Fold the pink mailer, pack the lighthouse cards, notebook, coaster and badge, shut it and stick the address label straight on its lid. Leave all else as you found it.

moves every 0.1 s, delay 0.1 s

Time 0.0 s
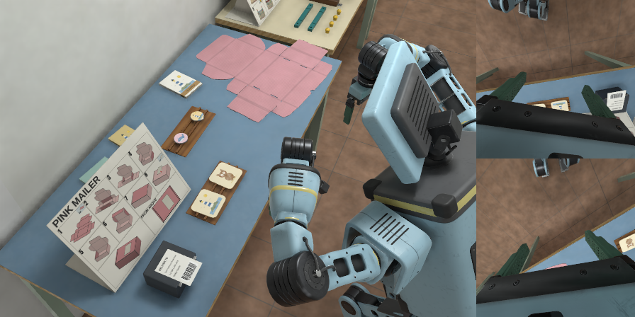C549 R590743503500600500424500435110e648723539 L528751423500600500424500435110e522705347

hold
B501499500
B503497501
B507493502
B511490503
B514487505
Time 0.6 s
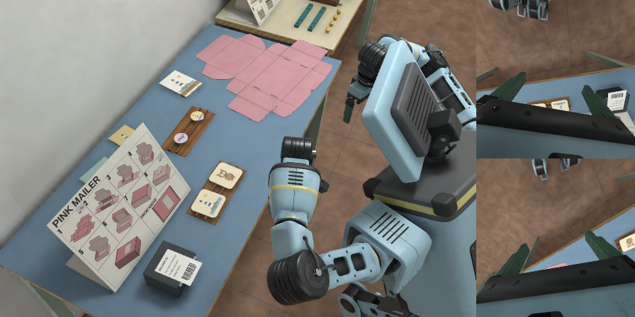C549 R590743504500600500424500435110e648723541 L528751424500600500424500435110e523705348

B517484506
B520480506
B523477507
B526475508
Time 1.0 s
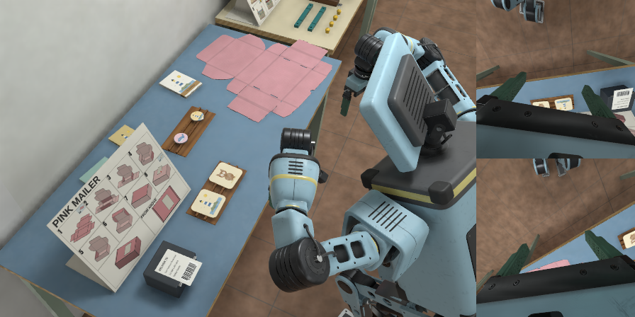C549 R589743513500600500425500434110e647723550 L529751433500600500425500434110e524705356

B529473509
B532471510
B534468511
B535466511
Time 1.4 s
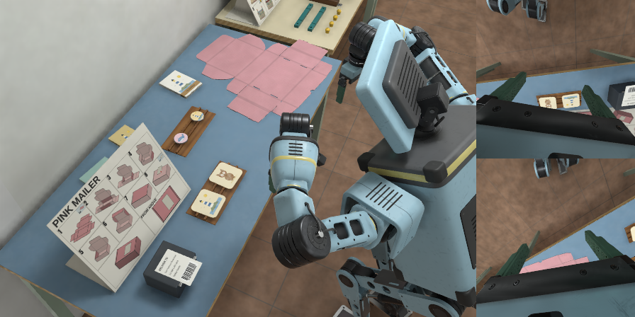C549 R587743528500600500427500432110e644723567 L529751446500600500427500432110e527705370

B537465512
B538464512
B539463512
B541461513
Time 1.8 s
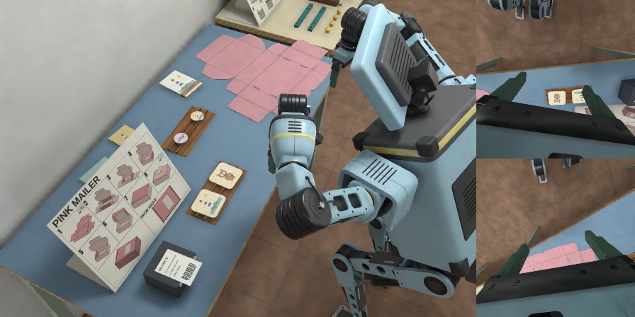C549 R584743548500600500429500429110e639723589 L529751464500600500429500430110e529705388

B541461513
B541461513
B541461513
B541462513
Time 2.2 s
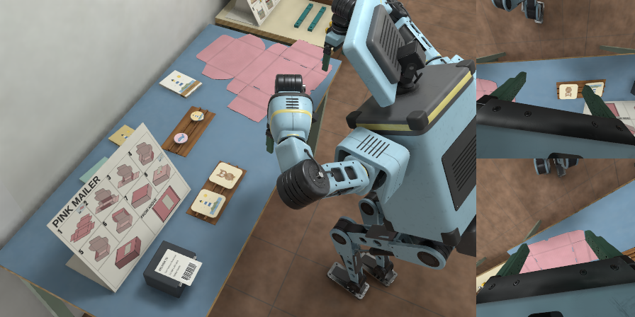C549 R580743571500600500432500427110e634723613 L528751484500600500432500427110e531705408

B540462512
B539463512
B538464512
B536466512
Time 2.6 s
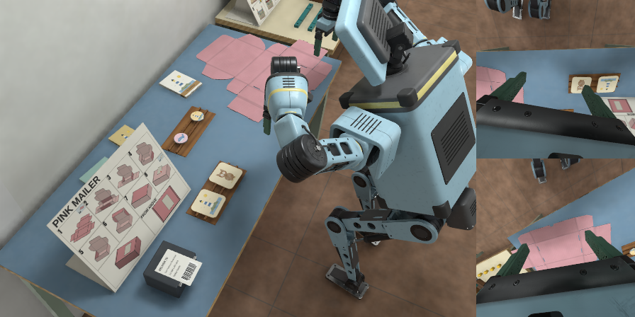C549 R575743592500600500435500424110e627723637 L526751504500600500435500424110e533705427

B535467511
B532469510
B530471509
B527474509
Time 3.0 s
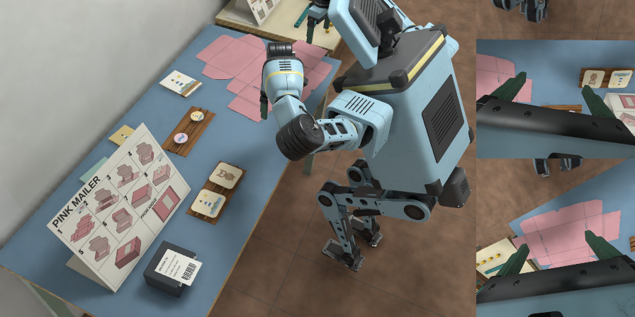C549 R570743610500600500437500422110e620723657 L524751521500600500437500422110e533705444

B525477508
B522479507
B519482506
B515485505
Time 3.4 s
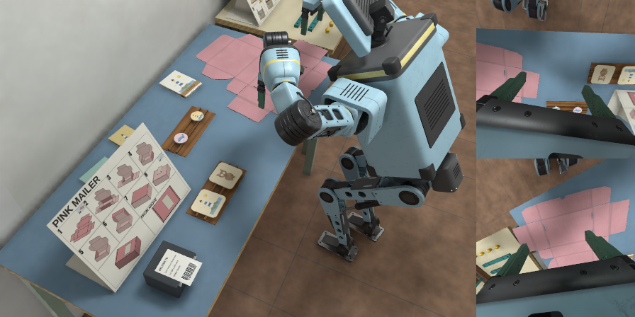C549 R566743623500600500439500421110e615723671 L522751533500600500439500421110e533705457

B512488503
B509492502
B505495502
hold
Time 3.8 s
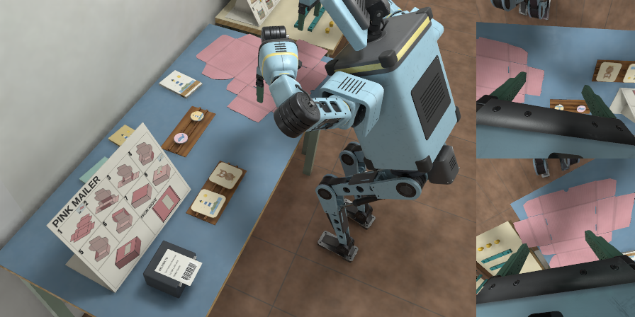C549 R564743630500600500440500420110e613723678 L522751539500600500440500420110e533705463

hold
hold
hold
hold
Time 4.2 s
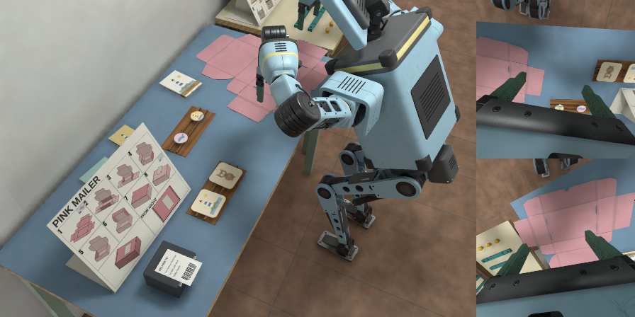C549 R564743630500600500440500420110e612723679 L522751539500600500440500420110e533705464

hold
hold
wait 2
L498501499501499500500
L496501497502497500500
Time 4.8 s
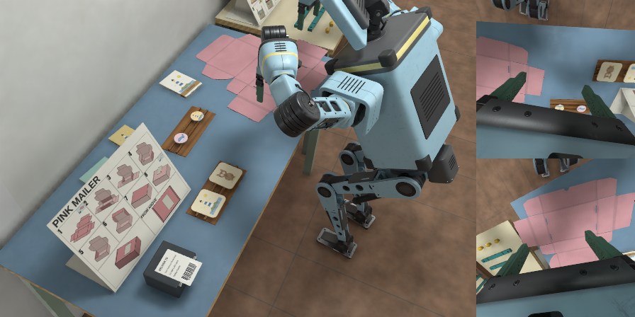C549 R564743631500600500440500420110e612723679 L522751539500600500440500420110e533705464

L495501495503496499500e503507492
L494502495504495499500
L492503495505494499500e504511488
L491505494506494498500e504514487
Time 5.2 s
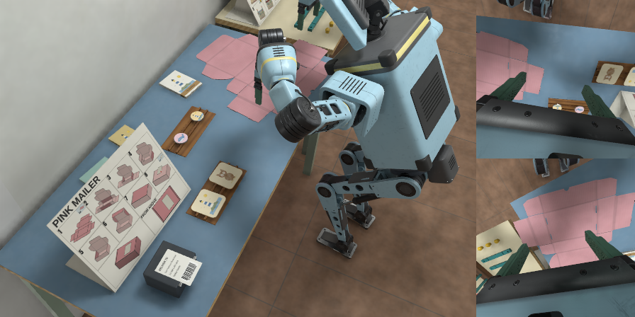C549 R564743631500600500440500420110e612723679 L520752538501600504445504417110e534708460

L490506493507493498500e503518485
L490507494508492497500e502521485
L490509495509492497500e502523486
L489511496509493496500e500527487
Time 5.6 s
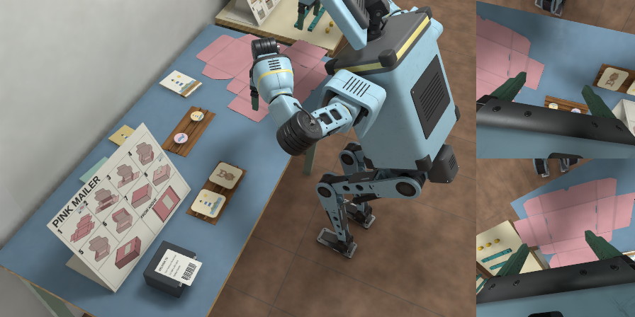C549 R564743631500600500440500420110e613723679 L515754535504599515454515412110e535716454

L490512499509493496500e498529490
L490514502509494495500e497531492
L491515506510495495500e495533495
L492516510510496494500
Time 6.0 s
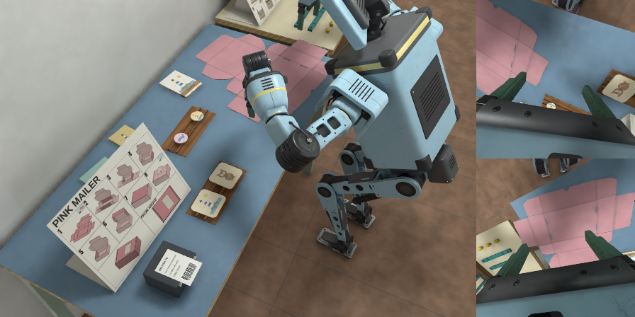C549 R564743631500600500440500420110e612723679 L511760535508595529465530411110e534728450

L494516515510497494500e489533502
L496517519509498494500e487532506
Re501501500 L497516524508499495500e485531510
L500516528508501494500e482530515
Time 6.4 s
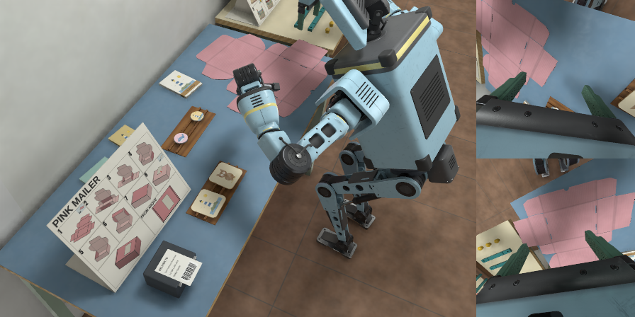C549 R564743630500600500440500420110e612723679 L508766541515589543472546416110e530743450

L502513532507503495500e481526518
L504513534505504496500e480522522
L507510537505504497500e479518526
L509509538504505497500e480514527
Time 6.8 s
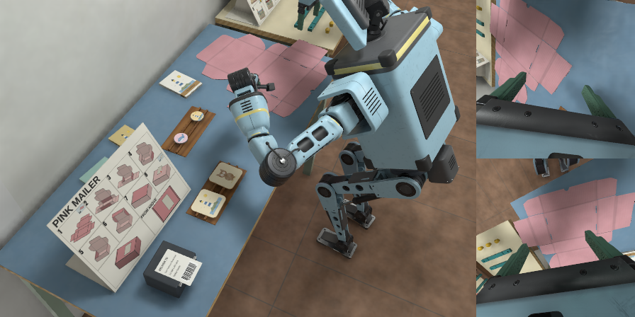C549 R564743631500600500440500420110e612723679 L509773554523583551474556421110e522754458

L511508537503506498500e480510529
L512505536502507500500e481504529
L514505534500507501500e481501530
L514504533500506502500e483497530
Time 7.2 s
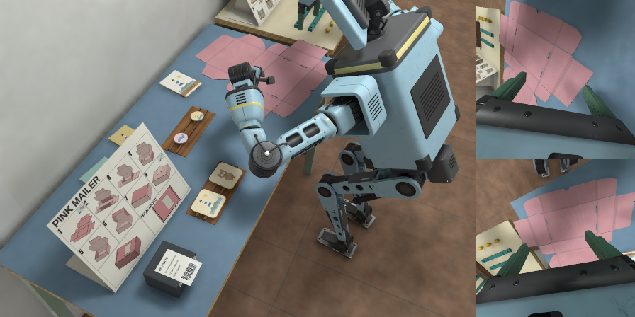C549 R564743631500600500440500420110e612723679 L514776570531580552468560426110e513759471

L515504530499506502500e485495529
L514503527498506502500e487492527
L513504523498506503500e489491525
L512504520498505504500e491490522
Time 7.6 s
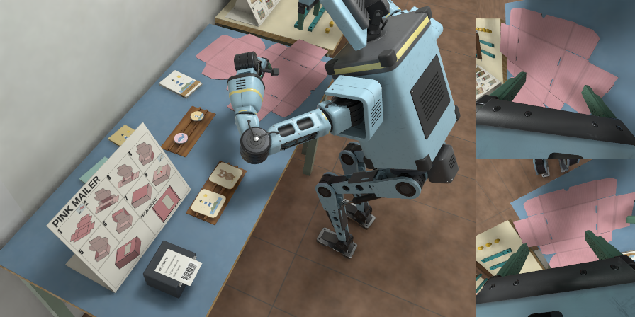C549 R564743631500600500440500420110e612723679 L520778583533582547460557429110e507757484

L511503517498504504500e493490520
L509502514498504503500e494490517
L507503512499503503500
L505503509499502502500e497493511
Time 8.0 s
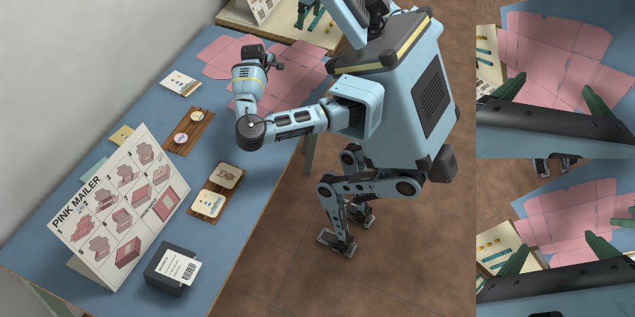C549 R564743631500600500440500420110e612723679 L525779591532585542452553430110e503753493

L504501506499502502500
L503500504
hold
hold
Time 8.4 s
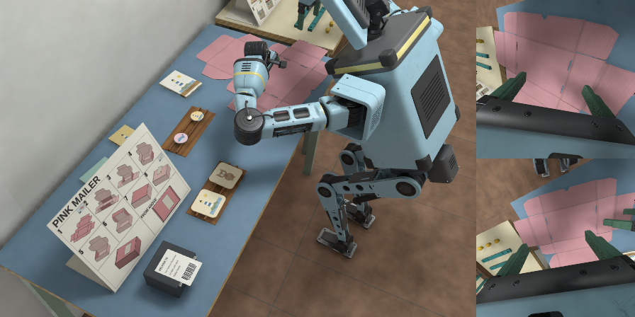C549 R564743631500600500440500420110e612723679 L527780594530586540448550431110e502751497

hold
R502500497500507500500e505492500 L501504501500500500460
R505501494500514500500e510485500 L502507503500500500460e499500503
R506503492500516501500e512482500 L502508504500500500460
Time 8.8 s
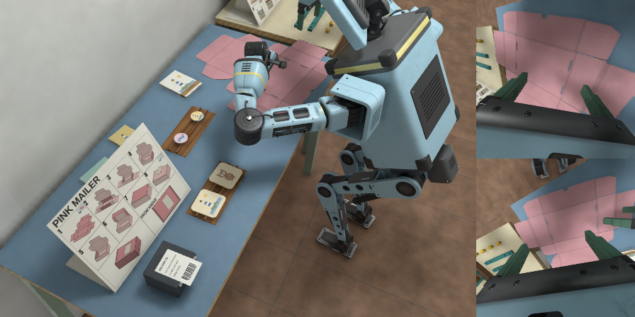C549 R564743630500600500435500424110e613722679 L527782594530586540449550431098e502751497

R505505492500516501500e511483500 L501506504500500501460
R504506493500516500500 L501507504500500500460
R504508494499516500500 L502508504500500500460
R504510494499516501500 L501508504500500500460
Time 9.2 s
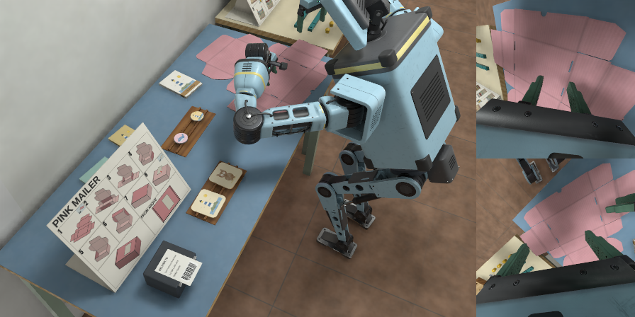C549 R566745627500600500418500442110e617715679 L528784596530586540448550431040e502751499

R505512495500516501500 L501508504500500500467
R505513495500516500500e504497501 L501508504
R504513496500517500500 L502507504
R504514496500517500500 L502507504
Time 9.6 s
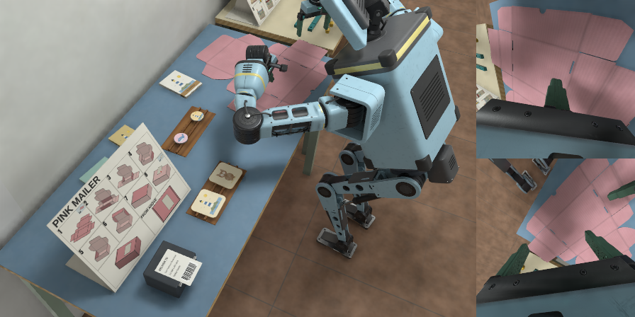C549 R568750624499600500407499464110e619715680 L529788598530587540448550431000e502753500

R504516495500516501500 L501508505
R503518495500516501500 L501508505
R503519496499516500500 L502507504
R502520497499516500500 L502508503
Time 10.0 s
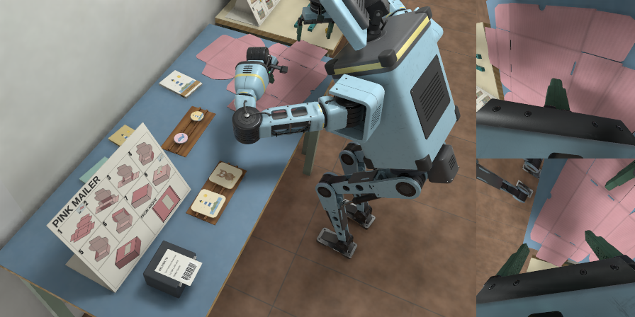C549 R570758622498600501401498488110e619715680 L529791600530586540448550431000e502754502

R502521497500516501500 L501508504
R503522497500516501500 L501508504
R503523497500516500500 L502507504
R503524497500516500500 L502507504
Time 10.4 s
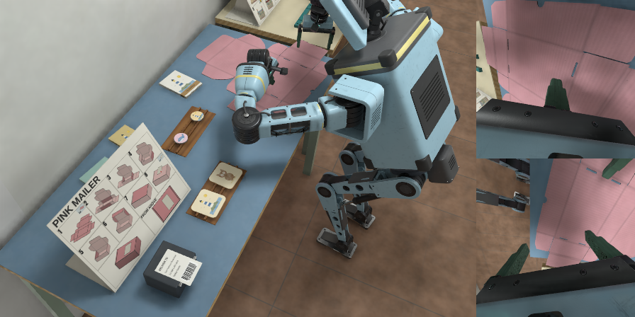C549 R571767621498600501401497512110e619718681 L530795601530587540448550431000e502756503

R502524497500516501500 L501507504
R502525497500516501500 L501508504
R502526498500516500500 L501508505
R501527499500516500500 L501507505
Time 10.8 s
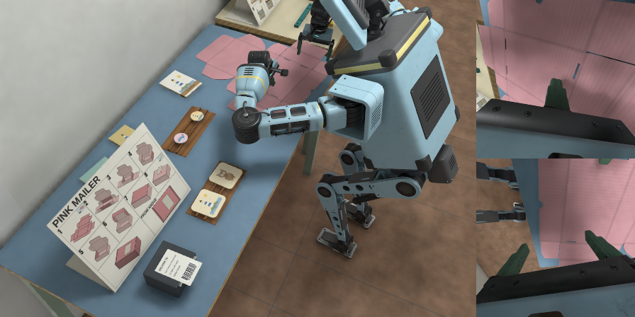C549 R572778620497600502407497536110e618721682 L531798603530586540448550431000e502758505

R501527499499516500500 L501507504
R501528500500515501500 L501507504
R500529500500512501500 L501508504
R499536500500507500500 L501508504
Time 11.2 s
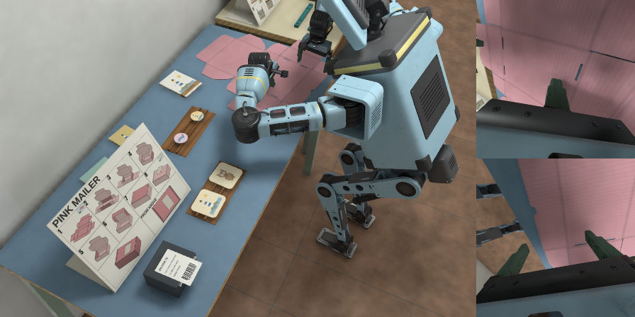C549 R572790620497600502418496556110e616726683 L531801605530587540448550431000e502759507

R499541500 L501507504
R500528500 L501504502
hold
hold
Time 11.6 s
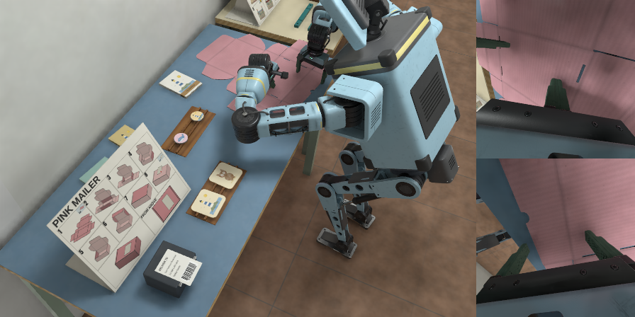C549 R572803620498600502420497560110e613734683 L531803606530587540448550431000e502761508

hold
hold
R500500500 L500501501
L500502500
L500503500
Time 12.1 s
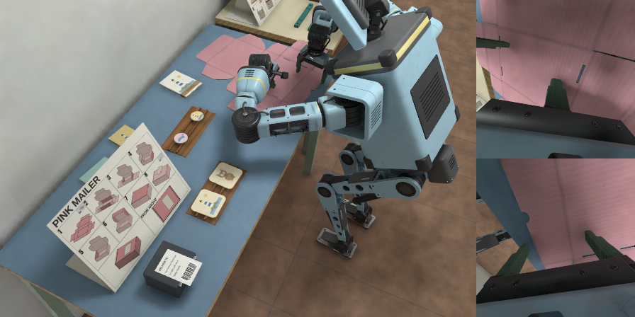C549 R572803620497600502420497560110e613734683 L532803606530587540448550431000e502761508

L500503500
L500503500
L500503500
L500503500
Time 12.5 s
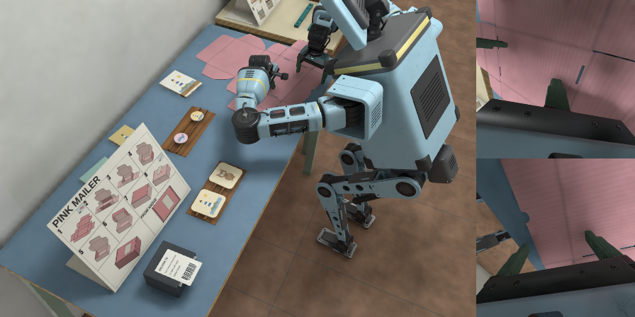C549 R572803620497600502420497560110e613734683 L532805606530587540448550431000e502761508

L500503500
L500503500
L500503500
L500503500
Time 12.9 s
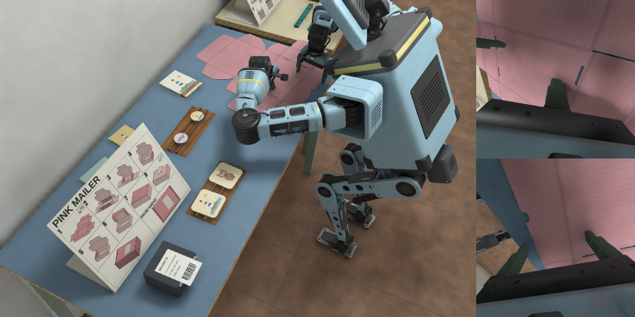C549 R572803620497600502420497560110e613734683 L532806606530586540448550431000e502762508

hold
L500503500
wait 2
R499501500
R499502500
R499503501
R499504501
